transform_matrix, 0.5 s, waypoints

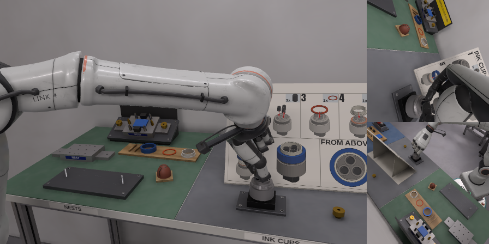R 617 -261 968, 32 -28 -91, 64 77 -1, 0, tips 25 51 155, 26 77 157, 9 64 88, -14 62 79, -31 60 72. Camera -6 -560 1350, 72 62 -33, 64 -77 -6
matrix: -0.701 0.637 0.321 0.617 0.574 0.771 -0.277 -0.261 -0.424 -0.010 -0.906 0.968; gripper: 0.000; thumb: 0.025 0.051 0.155; index: 0.026 0.077 0.157; middle: 0.009 0.064 0.088; ring: -0.014 0.062 0.079; little: -0.031 0.060 0.072

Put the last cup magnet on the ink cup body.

matrix: -0.700 0.637 0.322 0.618 0.574 0.771 -0.278 -0.261 -0.425 -0.010 -0.905 0.964; thumb: 0.026 0.058 0.152; index: 0.028 0.070 0.153; ring: -0.015 0.062 0.078; little: -0.031 0.060 0.071
